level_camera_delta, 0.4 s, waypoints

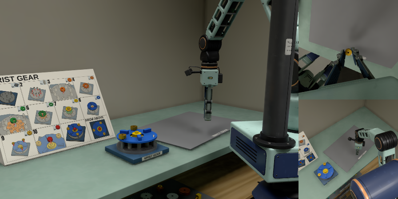R 234 295 1186, 0 100 0, 9 0 100, 25. Base. Camera 386, 0 19 98, 100 0 0

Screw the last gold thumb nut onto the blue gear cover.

R464480465500440500495 B500500500
